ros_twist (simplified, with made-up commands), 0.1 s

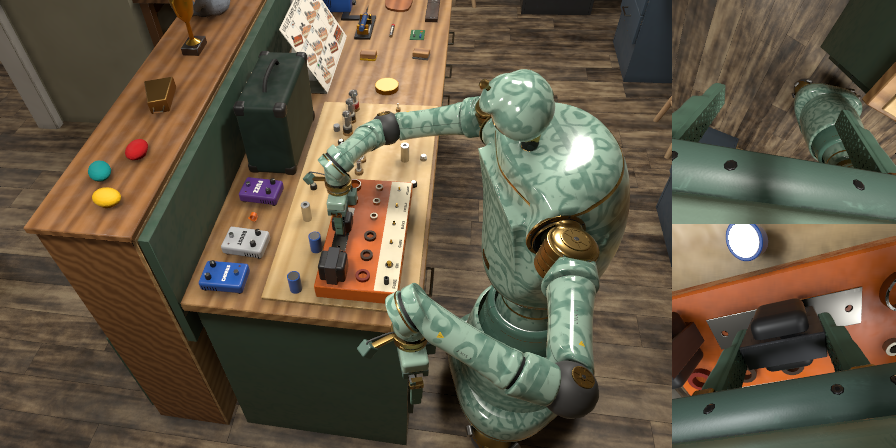R 525 -140 922, 0 0 -100, -27 -96 0, 66. L 440 399 1043, 0 0 -100, 0 -100 0, 110. Base. Camera 555 954 2079, -1 -68 -73, -99 10 -8

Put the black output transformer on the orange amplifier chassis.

right_twist: {linear: {x: -0.004, y: 0.001, z: -0.015}, angular: {x: 0.00, y: 0.00, z: 0.00}}
right_gripper: {position: 0.054}
left_twist: {linear: {x: 0.000, y: 0.000, z: 0.000}, angular: {x: 0.00, y: 0.00, z: 0.00}}
left_gripper: {position: 0.110}
cmd_vel: {linear: {x: 0.000, y: 0.000}, angular: {z: 0.00}}
